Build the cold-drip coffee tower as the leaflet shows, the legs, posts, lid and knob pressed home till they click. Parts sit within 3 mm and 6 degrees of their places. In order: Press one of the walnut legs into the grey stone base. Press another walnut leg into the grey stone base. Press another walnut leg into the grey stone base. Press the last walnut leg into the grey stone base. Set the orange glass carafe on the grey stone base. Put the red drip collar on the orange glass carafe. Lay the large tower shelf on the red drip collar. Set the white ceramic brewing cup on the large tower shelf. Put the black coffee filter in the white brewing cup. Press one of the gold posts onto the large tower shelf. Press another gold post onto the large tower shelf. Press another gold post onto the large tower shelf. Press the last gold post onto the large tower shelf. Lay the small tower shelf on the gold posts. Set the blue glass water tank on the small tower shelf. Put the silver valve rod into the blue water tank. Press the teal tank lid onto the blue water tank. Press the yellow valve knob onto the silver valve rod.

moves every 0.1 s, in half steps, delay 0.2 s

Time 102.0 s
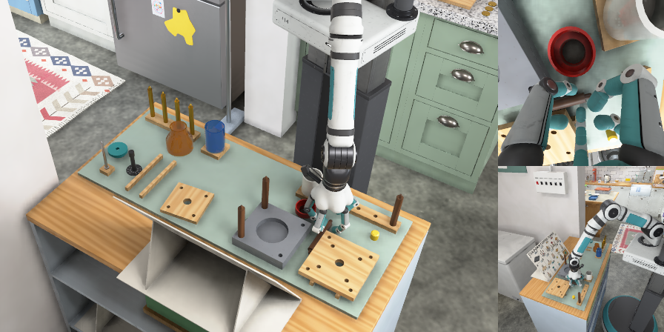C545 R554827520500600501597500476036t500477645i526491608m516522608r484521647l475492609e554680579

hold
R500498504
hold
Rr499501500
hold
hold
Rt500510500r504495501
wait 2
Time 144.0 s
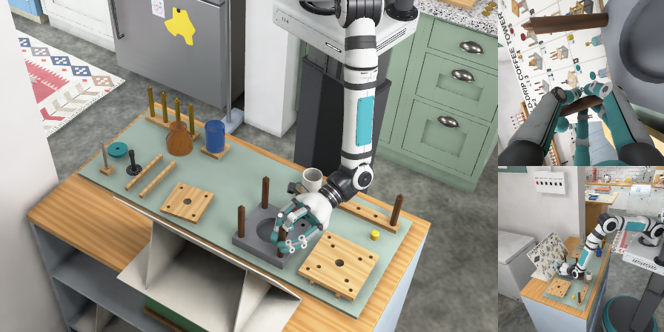C545 R520807490425533443566545439017t500486648i521493648m512521648r497510647l475493606e563696573

Rt500495499i504499500m503502500r498503500
Rt500495499i504498500m503503499r498503500
Rt500495499i504498500m503504500r498503500
Rt500495499i505498500m503505500r498503500
Rt500495499i505498501m504506501r498503500
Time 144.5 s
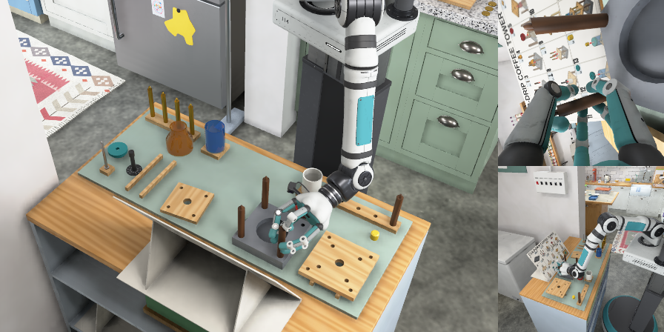C545 R520807490425534444566545439028t500479647i526492648m515525647r493514647l475493606e563695573

Rt500493500i506498501m504506501r498503500
Rt500492500i506498501m504506501r498503500
Rt500491501i506498500m504506501r498503500
Rt500490501i506498500m504505500r498503500
Rt500490501i506498500m504505500r498503500
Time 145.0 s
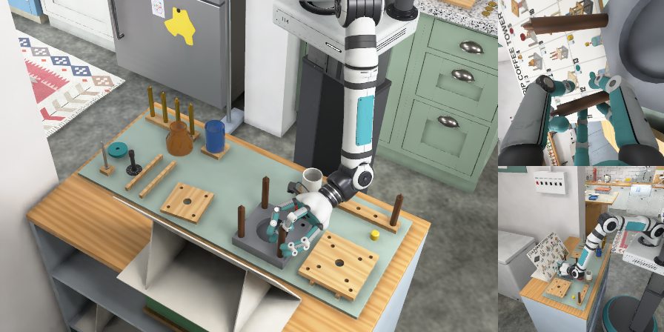C545 R520807490425534444566545439044t500469646i533489649m520533648r491518647l475493606e563695573

Rt500490500i507498500r498503500
Rt500490500i506498500r498503500
Rt500491500r498503500
Rr498503499
Rr498503499
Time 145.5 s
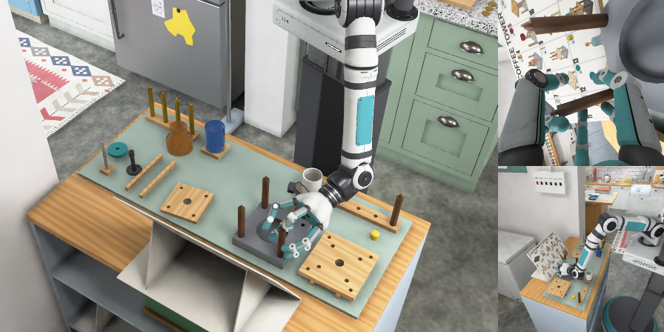C545 R520807490425534444566545439062t500454647i542486649m525539648r488522647l475493606e563695573

Rr498503499
Rr497503500
R504492506r497504500
R511486509r497504500
R517480515t500501500m501500499r496504500
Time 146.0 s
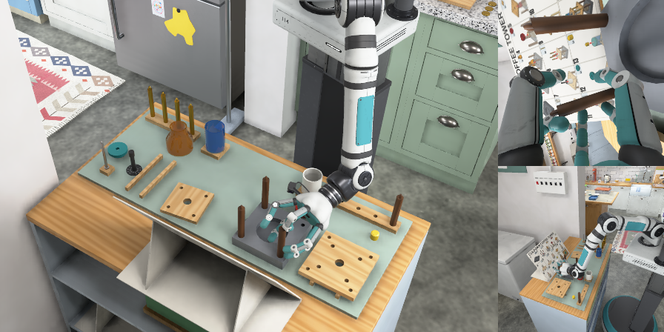C545 R520807490425534444566545439070t500449647i544485649m525539648r485526646l475493606e563695573

R519478519i501500499m502501499r495504501
R521476519t500502499i503499499m503501499r494504501
R521476519i503499499r495504501
R521476519i502500499m502500499r496504500
R521476517i500500499r496505500
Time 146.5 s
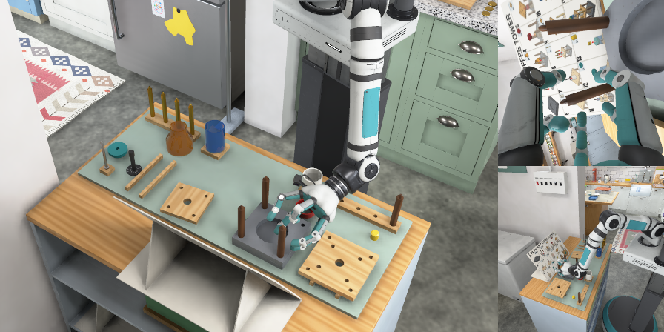C545 R524803493425534443566545439075t500450647i545485648m527539648r479531646l476493606e565690575

R517480515r496505500
R511484511i500500499r496505500
R506490508
hold
R500498502
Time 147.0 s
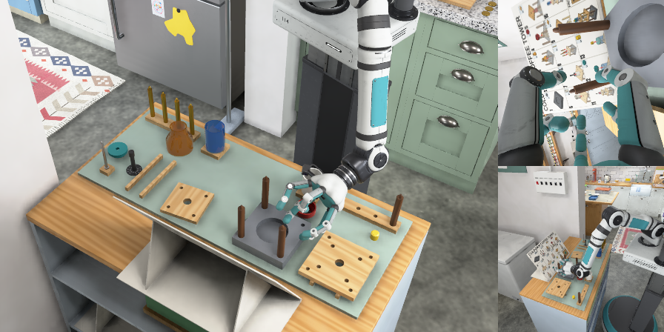C545 R529797497425534444566545439081t500451646i546485647m529539647r473538647l476493606e568685578

hold
Rt500510503i490503491m494491491r506491491l499499503
R502494504498500496500t500530505i479507465m487482465r513482465
R504490506497498490500t500544501i482506467m489485466r511485466
R508486508497496484500t500536498m495494476
R510484507495496480500t500519496i500500492
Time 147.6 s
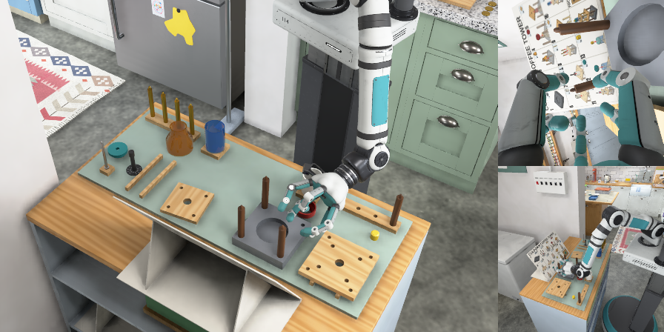C545 R529797497425534443566544439058t500461650i534489635m521529635r479529635l475492608e569684578

R515482509495492478500t500510496i500500496m500500496r500500496
R519480511499486476500i500500496m500500496r500500497
R523478513501480476500
R525478513501478476500m500500499r500500499
R525480513503476478500
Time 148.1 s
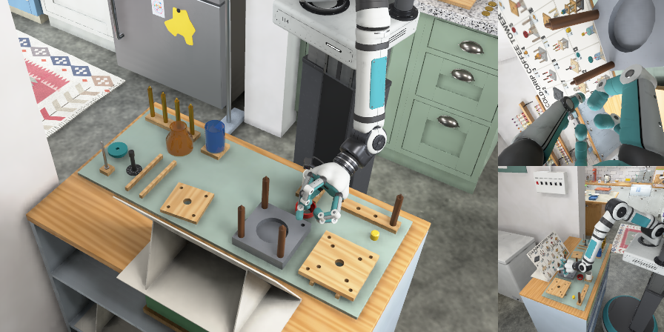C545 R533794498437546437577529443021t500499647i526492610m516522609r484522609l475492608e566673583

R527480514505472482500
R527478514507472484500
R529480514509472483500
R531482516509470485500
R533482516511470487500
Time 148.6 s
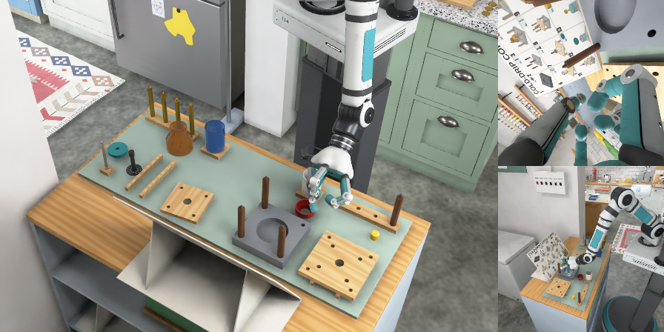C545 R541789501463558428592514464021t500500646i526492608m516522608r484522609l475492608e561661592

R535484516511474489500
R537486514511476489500
R539486514514476491500
R537486516516480493500
R537488518516484493500
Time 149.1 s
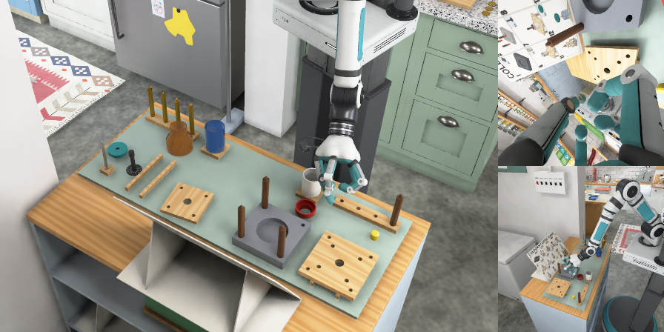C545 R551785505488568428599506490021t500500646i526492608m516522608r484522609l475492608e557653599

R539488516516488493500
R541490516516494491500
R541492514516500491500
R539494514517506489500
R541494514517510487500
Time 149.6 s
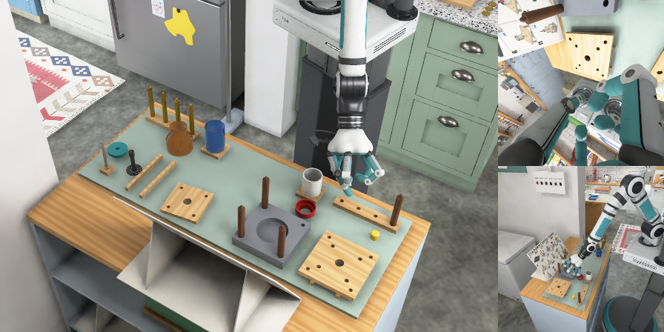C545 R562783509502578438600500503021t500500646i526492608m516522608r484522609l475492608e558649604

R541496516517512487500
R541498516519512489500
R541498514519512491500
R539500514520514493500
R537502512518514493500
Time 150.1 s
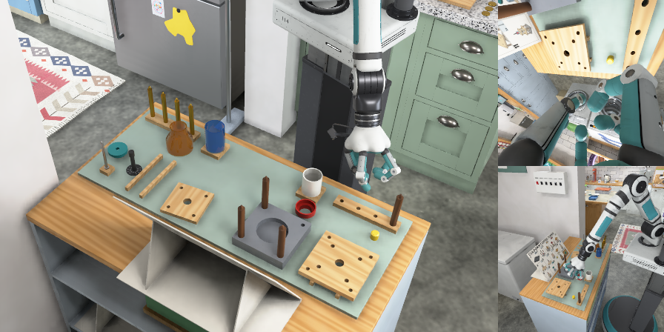C545 R573782513506587452599490493021t500500646i526492608m516522608r484522609l475492608e562648606

R537504512518514493500
R535506514520514495500
R533506514520514495500
R531506512520516495500
R529508512520516497500
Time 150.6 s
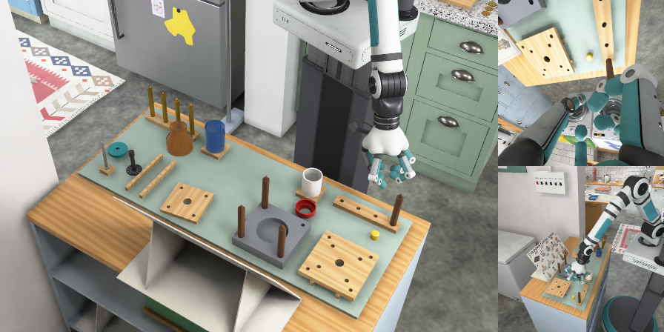C545 R583784516506594467597487478021t500500646i526492608m516522608r484522609l475492608e566649604

R529510512520516499500
R529510510520516501500
R525510509520518501500
R523510509518518501500
R519510509516516501500
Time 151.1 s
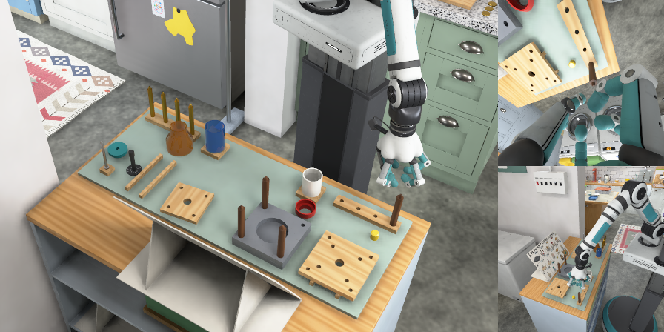C545 R592787519503599485592491461021t500500646i526492608m516522608r484522609l475492608e570654600

R512510507514514503500
R508506504510510501500
R506504504506506502500
R504500504502504500500
hold
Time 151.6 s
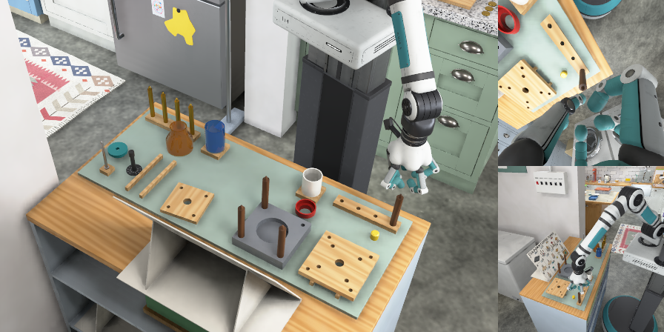C545 R596790521500600499585499448021t500500646i526492608m516522608r484522609l475492608e574660595

R498498502500500500500
R498498502
hold
hold
Rt500495502i501500504m501501504r500500504l499499504
